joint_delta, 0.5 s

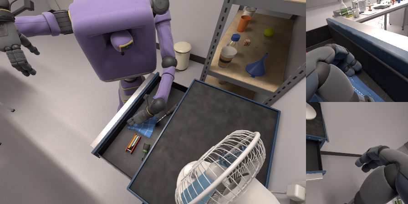R joints 121 59 -75 112 -92 98 -127, 438 -280 477, 0 0 -100, 100 0 0, 83, tips 17 -11 104, 26 92 107, 7 92 107. L joints 43 4 -38 60 71 -68 -29, 487 -16 18, -39 -31 -86, -53 85 -7, 51, tips 18 -8 105, 26 -74 106, 7 -74 106. Torso joints 410. Camera 903 47 772, -55 8 -83, 22 97 -6

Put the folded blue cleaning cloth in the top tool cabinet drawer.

R500500500499500500500500 L492506500511499500500509t497507500i500498500m500496500
